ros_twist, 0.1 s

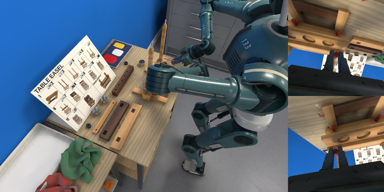R 385 -97 153, 69 1 -72, -1 100 0, 13. L 376 83 157, 69 1 -72, -1 100 1, 13. Base. Camera 248 690 921, 21 -53 -82, -92 -39 1

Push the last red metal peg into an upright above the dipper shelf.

right_twist: {linear: {x: 0.000, y: 0.000, z: 0.000}, angular: {x: 0.00, y: 0.00, z: 0.00}}
right_gripper: {position: 0.000}
left_twist: {linear: {x: 0.017, y: -0.003, z: -0.008}, angular: {x: 0.00, y: 0.00, z: 0.00}}
left_gripper: {position: 0.000}
cmd_vel: {linear: {x: 0.000, y: 0.000}, angular: {z: 0.00}}
